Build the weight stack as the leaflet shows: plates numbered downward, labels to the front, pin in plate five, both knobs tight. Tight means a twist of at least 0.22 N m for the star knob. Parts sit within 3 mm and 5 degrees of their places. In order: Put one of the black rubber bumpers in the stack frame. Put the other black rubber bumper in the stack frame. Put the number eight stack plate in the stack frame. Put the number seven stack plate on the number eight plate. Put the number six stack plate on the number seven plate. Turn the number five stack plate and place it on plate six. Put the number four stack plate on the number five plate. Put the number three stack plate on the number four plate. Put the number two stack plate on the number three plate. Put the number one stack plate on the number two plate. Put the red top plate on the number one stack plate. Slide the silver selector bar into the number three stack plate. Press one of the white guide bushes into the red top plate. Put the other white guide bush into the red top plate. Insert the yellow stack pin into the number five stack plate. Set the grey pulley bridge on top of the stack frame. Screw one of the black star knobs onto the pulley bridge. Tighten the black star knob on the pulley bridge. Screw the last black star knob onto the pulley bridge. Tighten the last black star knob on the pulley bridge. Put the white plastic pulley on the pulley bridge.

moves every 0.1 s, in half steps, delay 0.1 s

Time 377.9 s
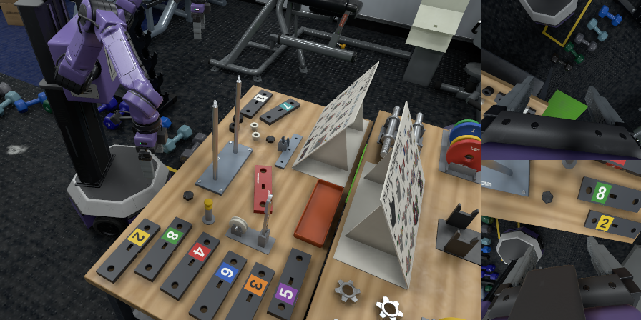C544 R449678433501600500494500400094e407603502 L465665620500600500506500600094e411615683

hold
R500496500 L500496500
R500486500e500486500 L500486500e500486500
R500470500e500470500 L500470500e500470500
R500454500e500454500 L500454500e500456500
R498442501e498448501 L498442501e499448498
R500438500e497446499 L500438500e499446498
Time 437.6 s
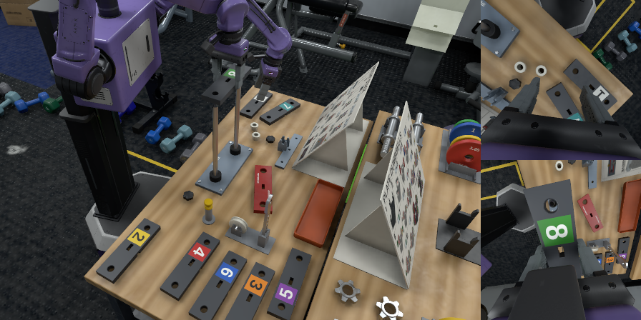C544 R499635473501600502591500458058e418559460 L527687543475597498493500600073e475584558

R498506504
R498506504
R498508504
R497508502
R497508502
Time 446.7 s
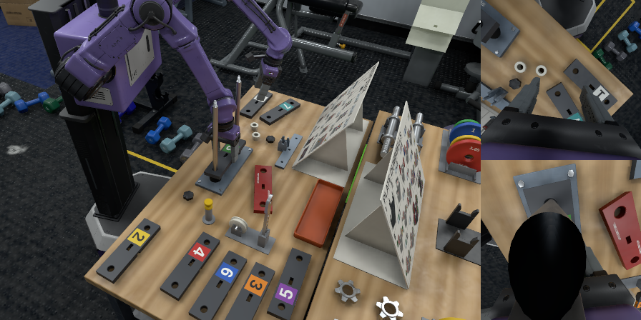C544 R499709473509600498590491457058e453581470 L527687543475597498493500600073e475584558

hold
hold
R494502501500498500515
R494502501500498500512
hold
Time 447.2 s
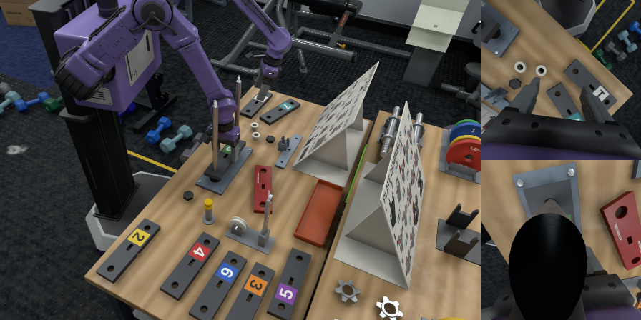C544 R499709474508600497590491458072e453582470 L527687543475597498493500600073e475584558

R500502500
hold
hold
hold
hold
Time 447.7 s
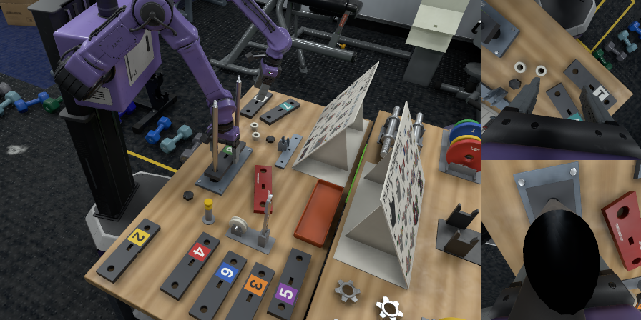C544 R499710474508600497590491458070e453582470 L527687543475597498493500600073e475584558

hold
hold
R502500499
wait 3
R500494500
R500486500
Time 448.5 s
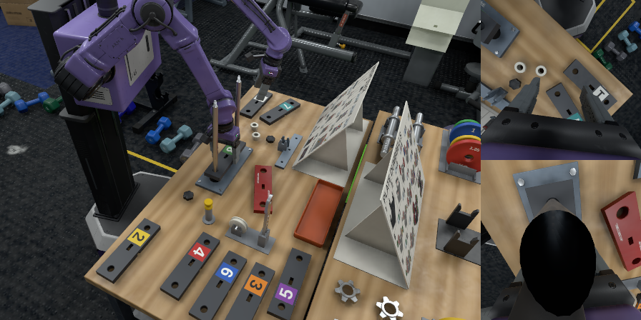C544 R499710473508600497590491458070e453582470 L527687543475597498493500600073e475584558

R498470501
R497454502
R496432505
R495414507
R492396507e431444496
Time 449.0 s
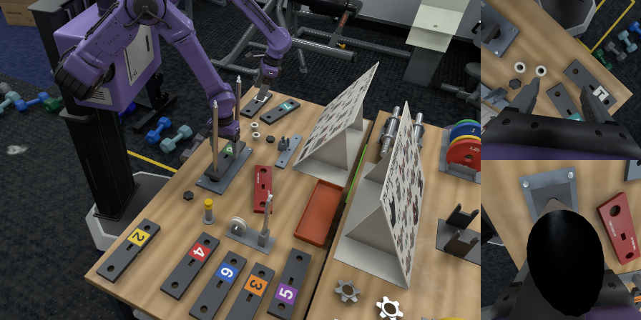C544 R498700474509600497590491458070e446575469 L527687543475597498493500600073e475584558

R492384507
R493376504
R498372504
R501372502
R503372498
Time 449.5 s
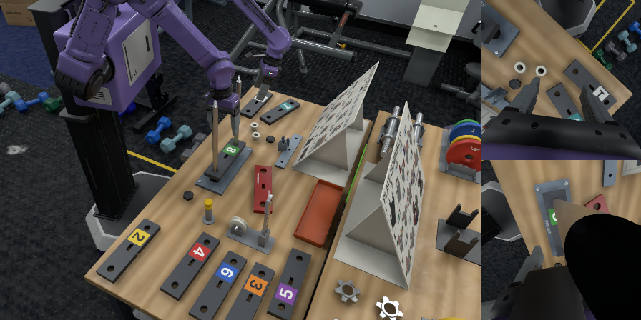C544 R497674475509600497590491458070e429563466 L527687543475597498493500600073e475584558

R507372496502500503500
R511372491501500506500
R519376485503500510500
R525384474504502511500
R529402458506502510500e508502477
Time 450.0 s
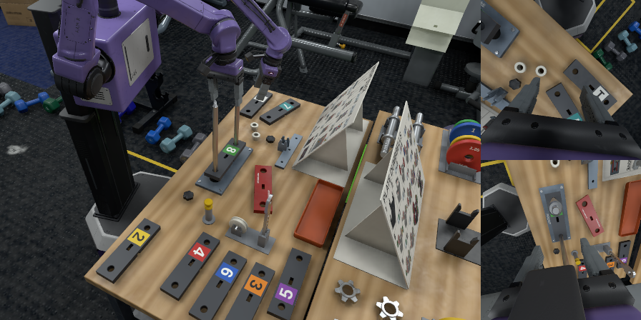C544 R499648474506600498591493458070e420560462 L527687543475597498493500600073e475584558

R527424438505502509500
R519454413
R515480393500500504500
R510498377
R509510371
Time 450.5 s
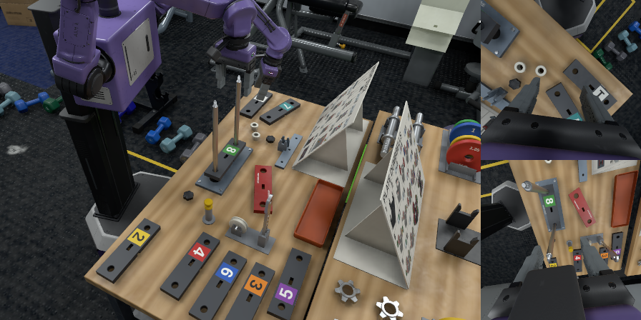C544 R504633456500600501590500457070e423562452 L527687543475597498493500600073e475584558

R508520373
R507530379
R504544385
R498558391499502498500
R493572396
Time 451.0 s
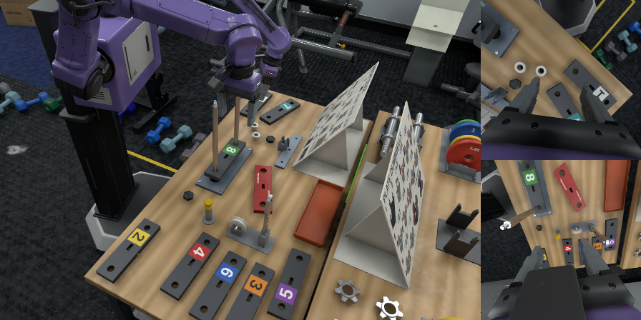C544 R506639429500600501590501457070e426566439 L527687543475597498493500600073e475584558

R489582400499502498500
R487590404
R486592407497502499500
R486592407
R486592407498504501500
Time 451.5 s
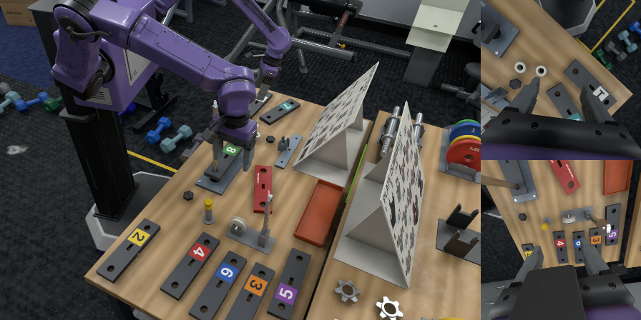C544 R504658407500600501590500456070e429574427 L527687543475597498493500600073e475584558

R489592407
R490592406
R490592406499502498500
R490590406
R490590409
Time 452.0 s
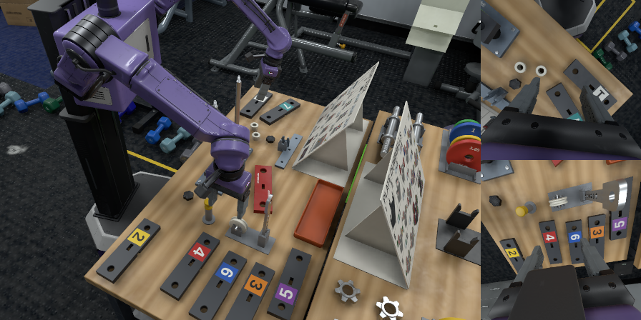C544 R501676389499600501589501455070e433584418 L527687543475597498493500600073e475584558

R491588415499502498500
R492586426
R497582437
R498578453
R500574463
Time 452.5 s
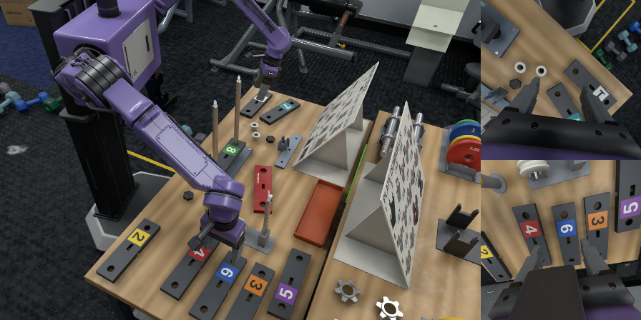C544 R499695370500600502588501453070e438600410 L527687543475597498493500600073e475584558

R501568474
R502558480
R501544486
R501530490
hold
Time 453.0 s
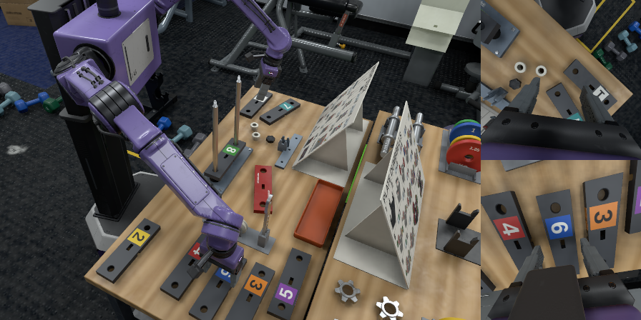C544 R499710364500600502589501453070e442613407 L527687543475597498493500600073e475584558

hold
hold
R501500502
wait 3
L501500502498504501500
L504502502498510501500
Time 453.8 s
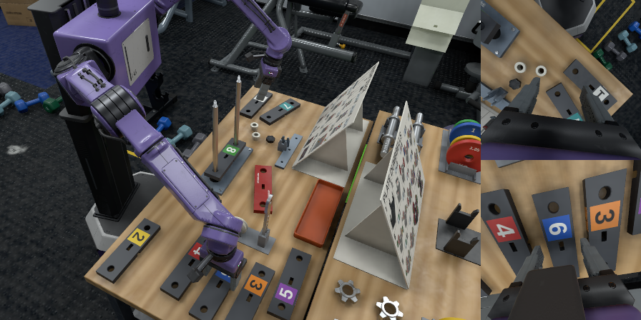C544 R499712364500600501588500453070e442614407 L527687543475597498493500600073e475584558

L507504505497518499500
L510506506497526499500
L512508509496534498500
L513508511495540499500
L515510510494544497500
